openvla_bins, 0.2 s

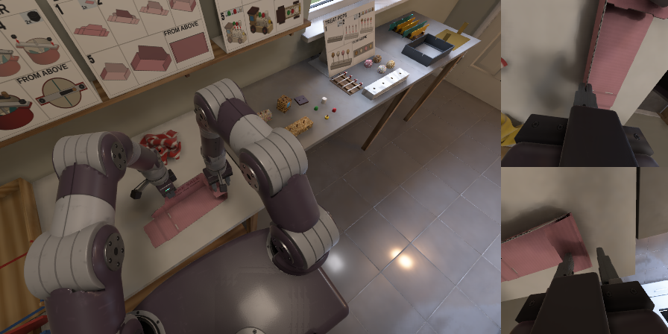R -118 70 901, 0 54 84, 87 -41 26, 46. L -302 101 857, 1 54 84, 63 65 -42, 1. Base. Camera 867, 0 -54 -84

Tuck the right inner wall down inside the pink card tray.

126 132 132 128 128 128 132 128 128 128 129 128 128 0 128 128 128
